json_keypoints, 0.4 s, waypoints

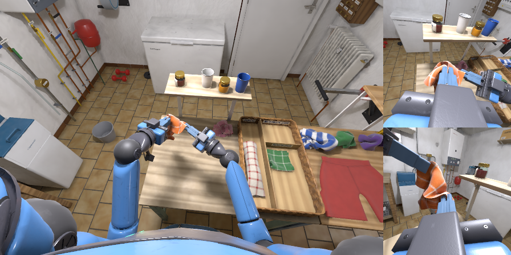R 528 70 324, 58 81 4, 76 -56 32, 2. L 500 149 391, 86 -29 -42, -32 -95 0, 3. Base. Head 6 54. Camera 103 7 917, 58 6 -81, 10 -99 0
{"right": {"points": [457.7, -27.0, 319.5, 519.5, 76.4, 320.6, 536.1, 64.1, 327.6]}, "left": {"points": [397.1, 183.7, 441.0, 496.6, 138.0, 390.6, 503.9, 159.4, 390.6]}, "base": [0.0, 0.0, 0.000], "head": [0.100, 0.946]}

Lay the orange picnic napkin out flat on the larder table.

{"right": {"points": [449.4, -28.0, 344.1, 517.0, 70.4, 327.3, 533.2, 58.4, 338.2]}, "left": {"points": [413.0, 213.1, 438.0, 500.0, 146.2, 387.8, 512.5, 166.9, 387.9]}, "base": [0.0, 0.1, 0.000]}
